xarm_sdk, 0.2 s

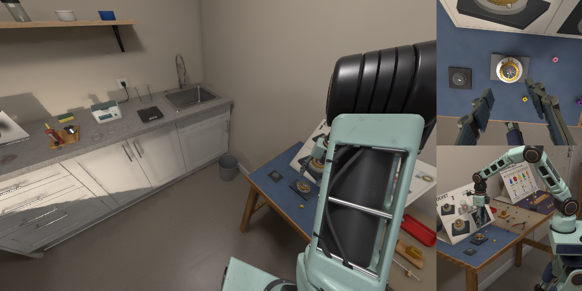R 503 -79 132, 0 0 -100, -24 -97 0, 58. Base. Camera -2 165 666, 69 27 -67, 36 -93 0
arm.set_servo_cartesian([503.4, -79.4, 132.2, -179.9, 0.2, -13.7])
arm.set_gripper_position(356)
base.move(0.0, 0.0, 0.0)

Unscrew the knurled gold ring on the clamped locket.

arm.set_servo_cartesian([505.4, -80.2, 130.7, -179.9, 0.2, -13.5])
base.move(-0.1, 0.1, 0.0)
